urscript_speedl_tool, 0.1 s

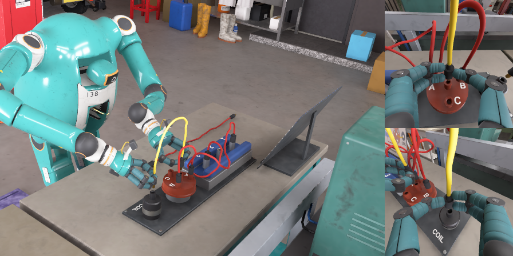R -37 774 1157, 89 46 6, 9 -4 -100, 11, tips 0 -15 130, 12 12 130, -12 13 131. L 42 777 1267, 69 42 -59, -66 1 -76, 11, tips 0 15 130, 12 -14 129, -12 -14 132. Base. Camera 922, 4 45 89, 100 -10 0

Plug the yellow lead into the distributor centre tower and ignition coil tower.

speedl(in_tool([-0.031, 0.008, 0.014, 0.00, 0.00, 0.00]), a=5) # right
rq_move(255) # right
set_thumb([0.000, 0.000, 0.000]) # right
set_index([0.000, 0.000, 0.000]) # right
set_middle([0.000, 0.000, 0.000]) # right
speedl(in_tool([-0.032, 0.001, 0.014, 0.00, 0.00, 0.00]), a=5) # left
rq_move(255) # left
set_thumb([0.000, 0.000, 0.000]) # left
set_index([0.000, 0.000, 0.000]) # left
set_middle([0.000, 0.000, 0.000]) # left
set_base([0.000, 0.000, 0.00])
